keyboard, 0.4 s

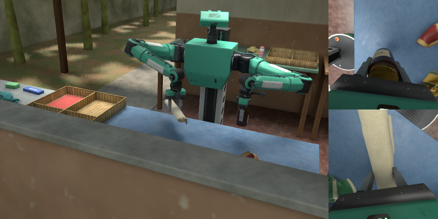R 83 772 1712, -1 100 0, 96 1 28, 51. L 455 755 1592, 0 100 0, -40 0 -92, 64. Base. Camera 903, 1 41 91, 100 -2 0

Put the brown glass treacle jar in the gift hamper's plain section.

R> a9 r9 w3 e12 x2 L> a27 r6 w8 x8
